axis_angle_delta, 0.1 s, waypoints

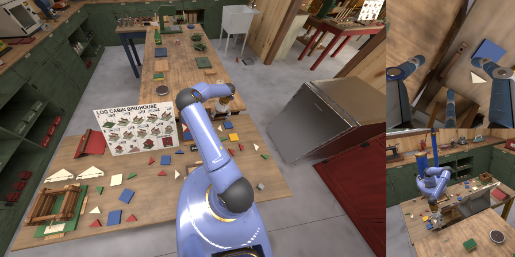R 588 -123 73, 17 1 -99, -98 -3 -17, 97, tips 0 -63 147, 47 27 147, -46 27 146. Base. Head -8 55. Camera 11 141 769, 57 -8 -82, -14 -99 0

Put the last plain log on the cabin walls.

position: 0.1 0.4 -0.1; rotation: -0.05 -0.37 -0.93 1.8; gripper: 8.4; thumb: 0.0 0.6 0.0; index: -0.7 -0.4 0.0; middle: 0.8 -0.4 0.0
base: 0.0 -0.1 0.0
head: -0.8 -0.7
